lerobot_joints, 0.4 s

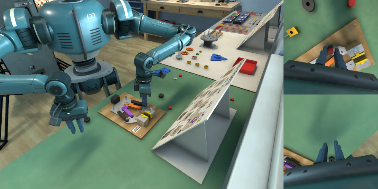R joints 83 35 -95 110 -99 84 88, 407 -106 879, 0 0 -100, -21 -98 0, 20. L joints 71 56 -88 126 -106 85 142, 348 200 859, 0 0 -100, 95 -31 0, 22. Torso joints 383. Base. Camera 881 -31 1352, -73 30 -61, 40 92 -2
{"right_j1.pos": 82.6, "right_j2.pos": 34.9, "right_j3.pos": -94.6, "right_j4.pos": 109.7, "right_j5.pos": -98.8, "right_j6.pos": 83.7, "right_j7.pos": 87.9, "right_grip.pos": 18, "left_j1.pos": 71.1, "left_j2.pos": 56.1, "left_j3.pos": -87.7, "left_j4.pos": 126.1, "left_j5.pos": -106.5, "left_j6.pos": 85.3, "left_j7.pos": 142.3, "left_grip.pos": 20, "t1.pos": 382.9, "forward.pos": 0.0, "left.pos": 0.0, "turn_left.pos": 0.0}

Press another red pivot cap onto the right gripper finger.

{"right_j1.pos": 82.7, "right_j2.pos": 34.9, "right_j3.pos": -94.6, "right_j4.pos": 109.8, "right_j5.pos": -98.7, "right_j6.pos": 83.7, "right_j7.pos": 87.9, "right_grip.pos": 18, "left_j1.pos": 72.3, "left_j2.pos": 56.6, "left_j3.pos": -86.5, "left_j4.pos": 127.0, "left_j5.pos": -104.6, "left_j6.pos": 86.7, "left_j7.pos": 142.3, "left_grip.pos": 20, "t1.pos": 383.1, "forward.pos": -0.1, "left.pos": 0.0, "turn_left.pos": 0.0}
